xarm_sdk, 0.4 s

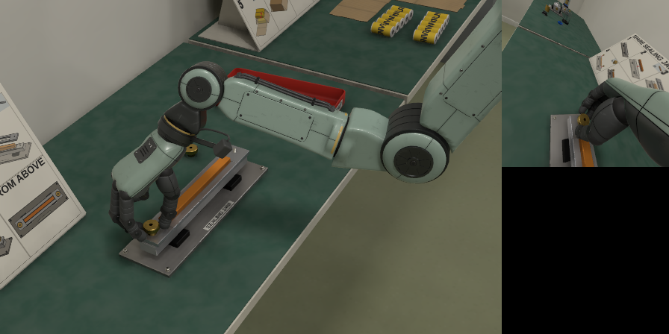R 541 403 923, 0 0 -100, 31 95 0, 24, tips 20 34 149, 31 78 150, 8 76 150, -13 48 79. Camera -263 870 1737, 60 -52 -61, -68 -74 -4
arm.set_servo_cartesian([541.0, 403.1, 922.6, 179.9, 0.1, 162.1])
arm.set_gripper_position(177)
arm.move_thumb(19.7, 33.8, 148.7)
arm.move_index(30.9, 77.9, 150.1)
arm.move_middle(7.9, 75.9, 149.7)
arm.move_ring(-13.3, 48.4, 79.3)

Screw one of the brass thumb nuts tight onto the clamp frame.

arm.set_servo_cartesian([541.0, 403.0, 922.9, 179.9, 0.1, 161.1])
arm.set_gripper_position(50)
arm.move_thumb(19.6, 41.0, 147.1)
arm.move_index(30.1, 73.9, 149.3)
arm.move_middle(7.9, 71.2, 148.2)
arm.move_ring(-13.3, 48.4, 78.1)
